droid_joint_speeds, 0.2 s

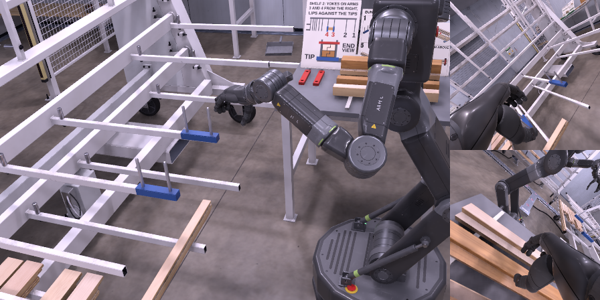R joints -42 52 39 65 93 -98 -138, 60 -602 115, 0 0 -100, 1 100 0, 46, tips 15 16 124, 23 77 126, 7 78 125, -10 41 66, -22 39 60. L joints 1 48 12 123 63 -63 -7, 431 312 351, 31 -14 -94, -84 42 -34, 60, tips 15 -9 124, 21 -84 125, 4 -84 125, -12 -85 122, -27 -87 109. Torso joints 390. Base. Camera -72 1521 1076, 35 -76 -54, -93 -35 -10

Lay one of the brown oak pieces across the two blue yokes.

[0.43, -0.03, -0.43, -0.46, -0.14, 0.15, -0.26, 0.52, 0.000, 0.000, 0.000, 0.000, 0.000, 0.000, 0.000, 0.000, 0.000, 0.000, 0.000, 0.000, 0.000, 0.000, 0.000, 0.00, 0.00, 0.00, 0.00, 0.00, 0.00, 0.00, 0.38, 0.000, 0.000, 0.000, 0.000, 0.000, 0.000, 0.000, 0.000, 0.000, 0.000, 0.000, 0.000, 0.000, 0.000, 0.000, 0.000, 0.000, 0.000, 0.00]
